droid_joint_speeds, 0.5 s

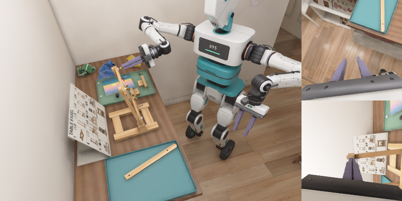R joints 115 43 -105 116 30 -97 -158, 613 -286 369, 86 -47 -22, -6 33 -94, 3. L joints 117 70 -104 103 94 -86 30, 490 381 208, 26 -1 -97, -4 -100 0, 42. Torso joints 379. Base. Camera 1194 553 1042, -48 -54 -69, -69 72 -9

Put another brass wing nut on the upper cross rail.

[0.00, 0.01, -0.01, -0.01, -0.01, 0.02, -0.01, 0.97, 0.00, 0.00, 0.00, 0.00, 0.00, 0.00, 0.00, 0.67, 0.000, 0.000, 0.000, 0.000]
